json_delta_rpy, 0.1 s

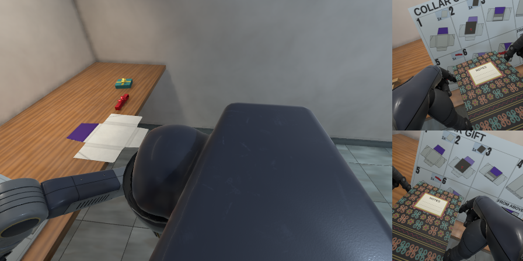R 446 -83 121, 1 36 -93, 100 -1 0, 62, tips 12 -7 123, 15 96 126, 6 44 74, -10 40 66, -21 39 60. L 444 68 120, 1 -37 -93, -100 -3 0, 62, tips 13 7 124, 15 -96 126, 6 -43 74, -10 -41 66, -21 -39 60. Base. Head -84 42. Camera 42 -81 575, 8 -74 -67, -99 -11 0

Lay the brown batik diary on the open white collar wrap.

{"right": {"position": {"x": 0.0, "y": -0.3, "z": 0.0}, "grip": 0.49}, "left": {"position": {"x": 0.0, "y": -0.3, "z": 0.0}, "grip": 0.48, "index": {"index_x": -0.9, "index_y": 0.7, "index_z": 0.5}}, "base": {"forward": -2.6, "left": -29.8, "turn_left": -0.2}}
